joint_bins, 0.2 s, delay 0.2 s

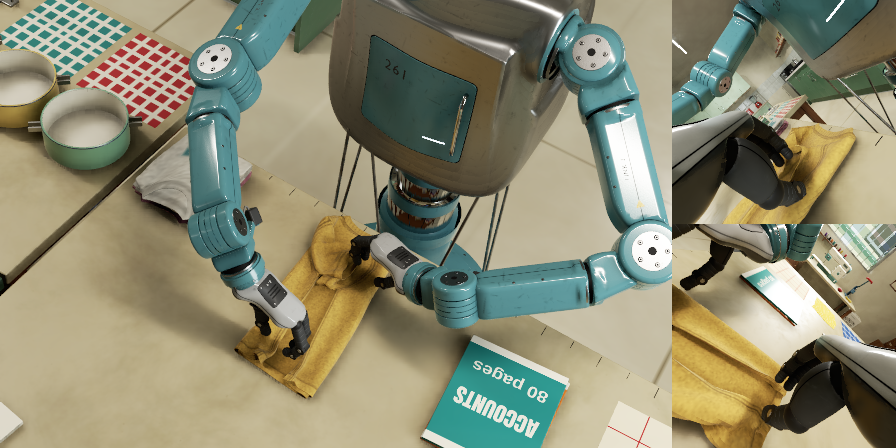R joints 80 3 -75 45 97 -63 -58, 580 37 841, 0 0 -100, 1 100 0, 32, tips 16 23 124, 21 70 125, 4 70 125. L joints 62 48 -80 101 127 -51 -84, 372 78 826, -12 -41 -90, 25 87 -43, 32, tips 15 -23 124, 21 -70 126, 4 -70 125. Torso joints 264. Base. Camera 1328 477 2166, -57 -29 -77, -54 84 9

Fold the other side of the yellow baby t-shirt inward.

132 144 125 159 119 133 159 84 128 128 128 128 128 128 128 128 128 134 142 124 146 114 143 154 84 128 128 128 128 128 128 128 128 128 128 128 128 128
